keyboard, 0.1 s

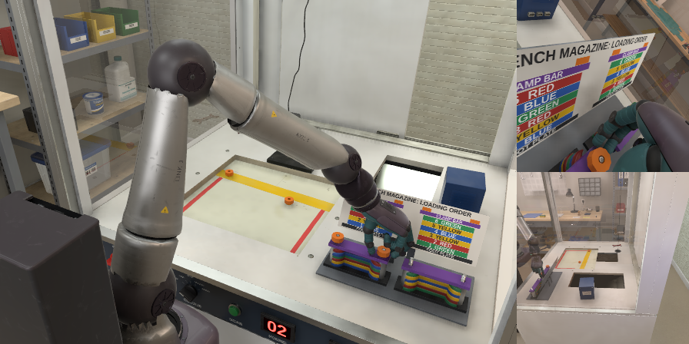R 271 607 753, -1 100 0, 100 1 -7, 30, tips 15 24 125, 24 69 126, 6 69 125, -10 40 65, -22 39 59. Base. Camera 693, 0 49 87, 100 -1 0

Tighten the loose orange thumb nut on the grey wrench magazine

> r1 s1 q4
